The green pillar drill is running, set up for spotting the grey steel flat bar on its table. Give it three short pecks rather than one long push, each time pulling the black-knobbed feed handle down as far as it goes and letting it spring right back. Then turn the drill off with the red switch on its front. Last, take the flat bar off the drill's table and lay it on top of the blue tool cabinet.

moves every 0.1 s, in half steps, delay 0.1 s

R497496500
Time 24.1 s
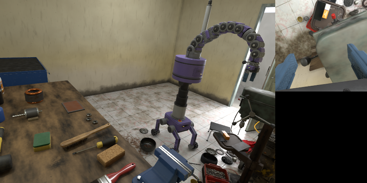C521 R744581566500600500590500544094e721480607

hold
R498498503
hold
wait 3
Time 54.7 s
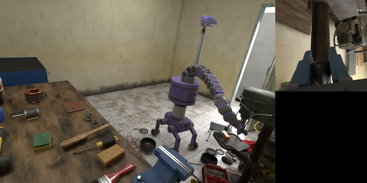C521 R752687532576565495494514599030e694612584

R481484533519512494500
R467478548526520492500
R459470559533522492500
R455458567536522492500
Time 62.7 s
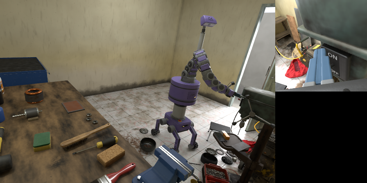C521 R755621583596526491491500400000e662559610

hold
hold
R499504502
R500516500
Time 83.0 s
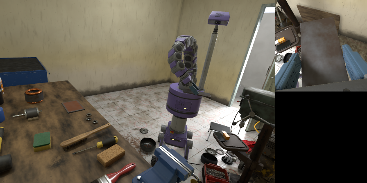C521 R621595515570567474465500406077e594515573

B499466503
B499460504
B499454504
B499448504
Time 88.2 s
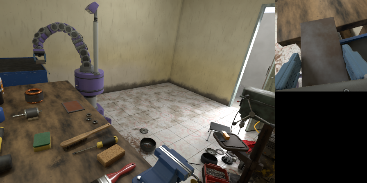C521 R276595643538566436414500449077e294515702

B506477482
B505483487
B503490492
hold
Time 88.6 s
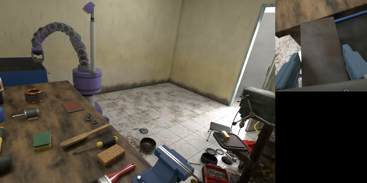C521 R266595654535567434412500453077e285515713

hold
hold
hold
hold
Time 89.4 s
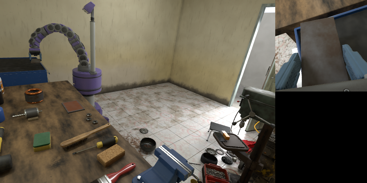C521 R258597653536567434412501453077e279518714

R404526491
R411540489
R433546490
R457542491
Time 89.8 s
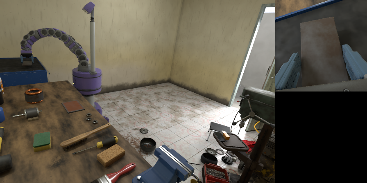C521 R238605650536567434412501453077e263530711

R478534493
R484522495
R491514498
R497508500
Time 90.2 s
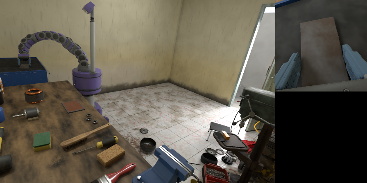C521 R232613649535567434412500453077e256539710

hold
hold
R500506500502500501516
R500502500
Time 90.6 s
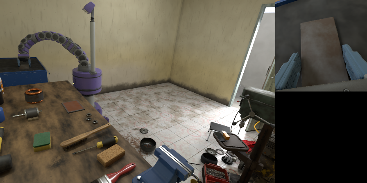C521 R232613649535566434412500453077e255540710

R500488500
R506470499
R521438508
R537418517
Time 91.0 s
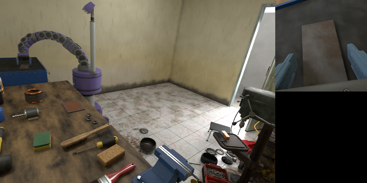C521 R233609649535567434411500453093e256538710

R556418529
R570428537
R576434542
R575438541
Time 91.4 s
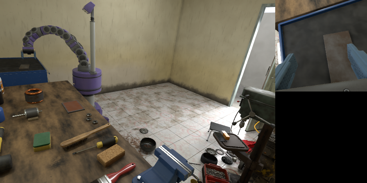C521 R245593656534567434411500454093e268523715

R561450535
R544464525
R525480514
R511492506
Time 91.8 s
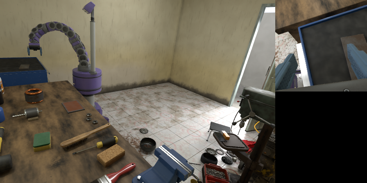C521 R256584662534567434411499454093e281513721

hold
hold
hold
hold
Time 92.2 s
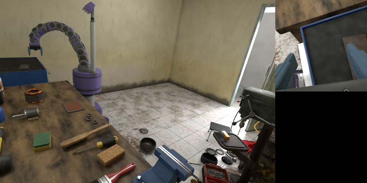C521 R256584663535567434412500453093e281512722

hold
hold
hold
hold
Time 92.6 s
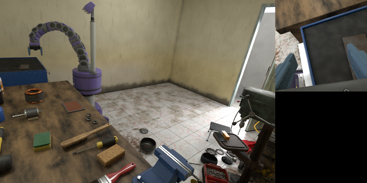C521 R256584663535567434412500453093e281512722

hold
hold
hold
hold
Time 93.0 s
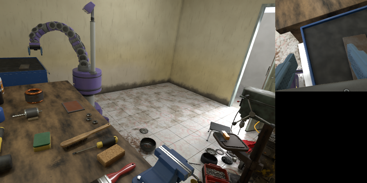C521 R256584663535567434412500453093e281512722

done
